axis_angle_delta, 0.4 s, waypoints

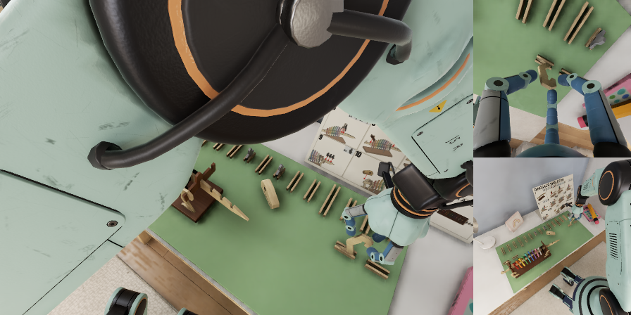R 335 -447 101, 0 0 -100, -31 -95 0, 33, tips 0 -35 147, 16 10 147, -16 9 147. Base. Camera 69 -253 600, 60 18 -78, 29 -96 0

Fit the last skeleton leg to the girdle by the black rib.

position: 0.0 0.0 0.0; gripper: 2.1; thumb: 0.0 0.5 0.0; index: -0.7 -0.4 -0.2; middle: 0.6 -0.4 -0.1
base: 0.0 0.0 0.0
